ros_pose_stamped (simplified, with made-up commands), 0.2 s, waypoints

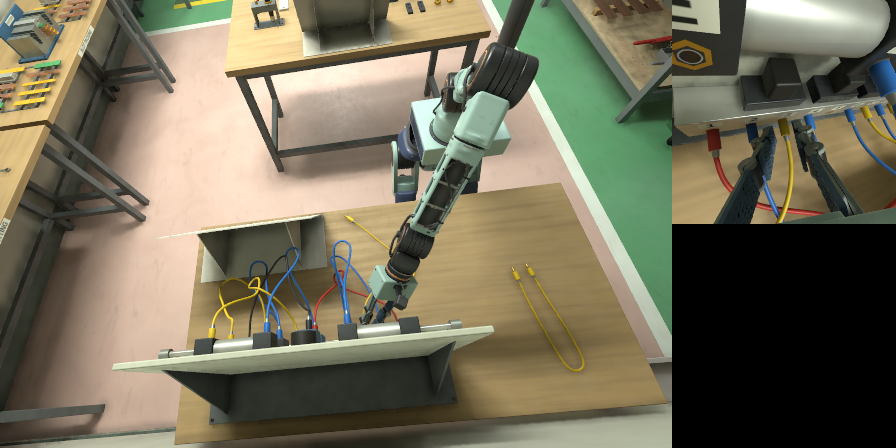R 599 -351 88, 49 -44 -75, -2 -87 50, 26. Base. Camera 739 -357 967, -46 -6 -89, 9 99 -11
pose: {position: {x: 0.5989, y: -0.3510, z: 0.0878}, orientation: {x: 0.935, y: 0.054, z: 0.246, w: 0.251}}
gripper: {position: 0.0258}
base: {forward: 0.0000, left: 0.0000, turn_left: 0.000}

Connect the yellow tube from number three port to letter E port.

pose: {position: {x: 0.5818, y: -0.3303, z: 0.1138}, orientation: {x: 0.937, y: 0.054, z: 0.244, w: 0.246}}
base: {forward: 0.0002, left: 0.0000, turn_left: 0.001}
